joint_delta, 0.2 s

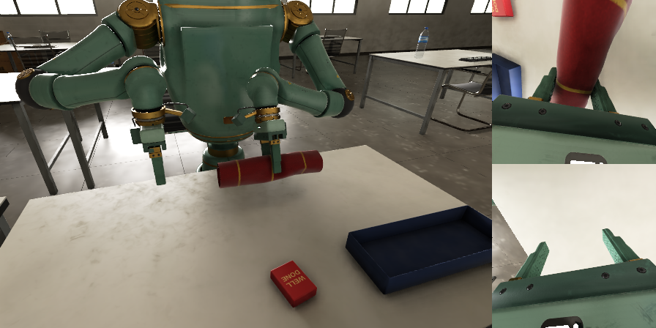R joints 53 55 -55 126 111 -124 14, 387 -248 134, 0 0 -100, 100 0 0, 90. L joints 51 17 -70 117 78 -136 37, 418 33 105, 37 0 -93, -93 0 -37, 52. Torso joints 304. Base. Camera 991 -229 461, -83 27 -48, 32 95 0

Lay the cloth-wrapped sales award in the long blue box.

R501499499500500499501500 L500501501501501500501496 B500501500
